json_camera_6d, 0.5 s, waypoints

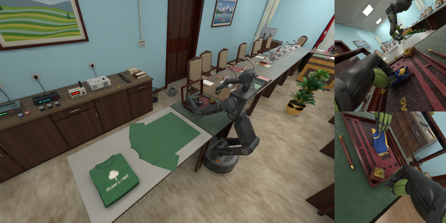R 716 -238 1971, 10 80 59, -97 -6 25, 0, tips 15 55 119, 24 46 124, 4 48 124, -13 51 121, -28 53 109. L 422 -150 1912, 40 42 82, -63 77 -9, 0, tips 17 -34 123, 21 -48 125, 6 -44 124, -12 -47 122, -28 -49 110. Base. Camera 1147, 4 -78 -62
{"right": {"position": [0.716, -0.238, 1.971], "rotation": [-0.234, 0.594, -0.770, -0.967, -0.062, 0.246], "gripper": 0.000, "thumb": [0.015, 0.055, 0.119], "index": [0.024, 0.046, 0.124], "middle": [0.004, 0.048, 0.124], "ring": [-0.013, 0.051, 0.121], "little": [-0.028, 0.053, 0.109]}, "left": {"position": [0.422, -0.150, 1.912], "rotation": [0.664, 0.482, -0.572, -0.633, 0.769, -0.087], "gripper": 0.000, "thumb": [0.017, -0.034, 0.123], "index": [0.021, -0.048, 0.125], "middle": [0.006, -0.044, 0.124], "ring": [-0.012, -0.047, 0.122], "little": [-0.028, -0.049, 0.110]}, "base": [0.000, 0.000, 0.000]}

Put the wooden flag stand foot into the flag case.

{"right": {"position": [0.716, -0.238, 1.971], "rotation": [-0.234, 0.594, -0.770, -0.967, -0.062, 0.246], "gripper": 0.000, "thumb": [0.018, 0.067, 0.112], "index": [0.020, 0.037, 0.120], "middle": [0.004, 0.043, 0.121], "ring": [-0.013, 0.051, 0.121], "little": [-0.028, 0.054, 0.109]}, "left": {"position": [0.373, -0.100, 1.897], "rotation": [0.665, 0.480, -0.573, -0.657, 0.741, -0.142], "gripper": 0.000, "thumb": [0.019, -0.065, 0.109], "index": [0.018, -0.029, 0.115], "middle": [0.005, -0.038, 0.121], "ring": [-0.012, -0.048, 0.122], "little": [-0.028, -0.049, 0.110]}, "base": [0.000, 0.000, 0.000]}
